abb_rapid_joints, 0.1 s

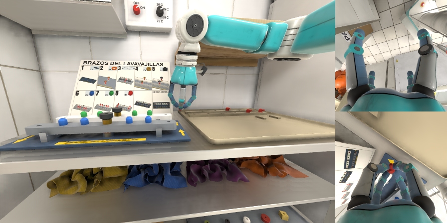R joints 78 76 -59 123 83 -93 -73, 444 -306 79, 28 -13 -95, -70 66 -29, 11, tips 0 -12 123, 12 0 123, 0 13 122, -13 0 123. L joints 82 101 -56 136 -64 93 -33, 296 340 126, -1 0 -100, 0 -100 0, 126, tips 0 73 123, 73 0 123, 0 -73 123, -73 0 123. Torso joints 368. Base. Head -34 12. Camera 154 -53 133, 81 -55 -20, -56 -83 0
T_ROB_R: MoveAbsJ [77.7,75.7,-59.3,122.9,82.5,-93.4,-73.5], vmax, fine, tool0;
T_ROB_R: g_MoveTo 11.1;
T_ROB_R: Set_thumb [0.0,-11.9,122.8];
T_ROB_R: Set_index [11.7,0.0,123.1];
T_ROB_R: Set_middle [0.0,12.6,122.5];
T_ROB_R: Set_ring [-12.7,0.0,122.8];
T_ROB_L: MoveAbsJ [82.0,100.6,-55.9,136.3,-63.9,92.5,-32.5], vmax, fine, tool0;
T_ROB_L: g_MoveTo 126.1;
T_ROB_L: Set_thumb [0.0,72.7,123.1];
T_ROB_L: Set_index [72.8,0.0,123.1];
T_ROB_L: Set_middle [0.0,-72.8,123.1];
T_ROB_L: Set_ring [-72.8,0.0,123.1];
Set_torso [368.0];
Set_base [0.0,0.0,0.0];
Set_head [-34.3,11.6];

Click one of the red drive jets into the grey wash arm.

T_ROB_R: MoveAbsJ [79.2,72.7,-58.6,122.6,87.0,-95.6,-87.3], vmax, fine, tool0;
T_ROB_R: g_MoveTo 0.0;
T_ROB_R: Set_thumb [0.0,1.4,115.2];
T_ROB_R: Set_index [-8.0,0.0,110.9];
T_ROB_R: Set_middle [0.0,-5.2,111.9];
T_ROB_R: Set_ring [6.2,0.0,111.9];
T_ROB_L: MoveAbsJ [81.7,100.5,-56.1,136.5,-64.3,92.1,-32.5], vmax, fine, tool0;
Set_torso [370.9];
Set_base [-0.2,0.0,0.0];
